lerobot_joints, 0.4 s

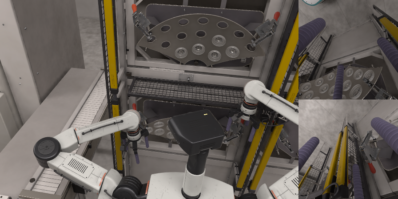R joints 161 46 44 108 -9 -111 79, 486 -241 363, 0 0 -100, 0 100 0, 116. L joints 151 76 43 136 -40 -101 69, 418 274 181, 7 -10 -99, 28 96 -8, 116. Torso joints 765. Camera -524 74 1236, 80 12 -59, 16 -99 2
{"right_j1.pos": 161.2, "right_j2.pos": 45.6, "right_j3.pos": 44.0, "right_j4.pos": 107.8, "right_j5.pos": -9.2, "right_j6.pos": -111.2, "right_j7.pos": 79.0, "right_grip.pos": 100, "left_j1.pos": 151.2, "left_j2.pos": 76.4, "left_j3.pos": 43.4, "left_j4.pos": 135.7, "left_j5.pos": -40.4, "left_j6.pos": -100.8, "left_j7.pos": 69.1, "left_grip.pos": 100, "t1.pos": 765.2}

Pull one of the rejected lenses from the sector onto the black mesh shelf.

{"right_j1.pos": 161.2, "right_j2.pos": 45.6, "right_j3.pos": 43.9, "right_j4.pos": 107.8, "right_j5.pos": -9.2, "right_j6.pos": -111.2, "right_j7.pos": 79.1, "right_grip.pos": 100, "left_j1.pos": 144.5, "left_j2.pos": 87.5, "left_j3.pos": 36.6, "left_j4.pos": 134.1, "left_j5.pos": -54.4, "left_j6.pos": -97.9, "left_j7.pos": 58.2, "left_grip.pos": 100, "t1.pos": 765.2}
